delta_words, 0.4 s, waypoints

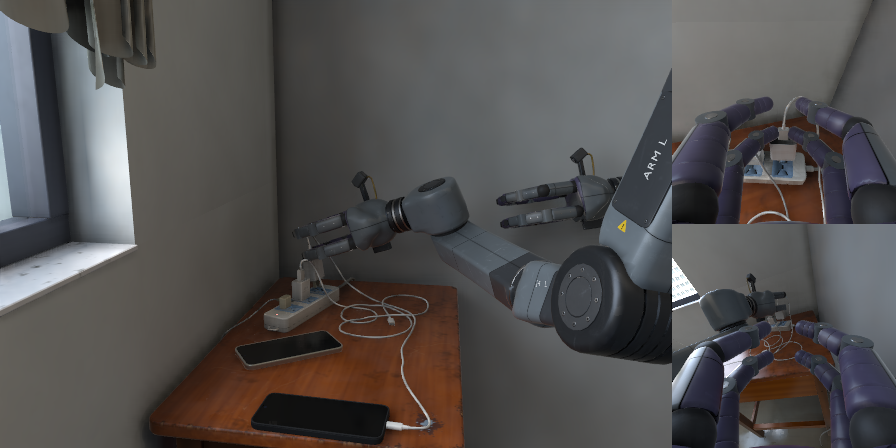R 324 206 1056, -98 18 9, 13 27 95, 29, tips 22 -25 176, 22 24 176, -22 24 176, -22 -24 176. L -49 263 1059, -83 34 43, 46 0 89, 27, tips 22 23 176, 22 -23 176, -22 -15 176, -22 15 176. Camera 1132, 0 21 98, 100 0 0

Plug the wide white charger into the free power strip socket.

R right 0 open 1t500500500i500500500m500500500r500500500 L right 1 down 2 tipleft 1 close 1i500500500m500513495r500487495
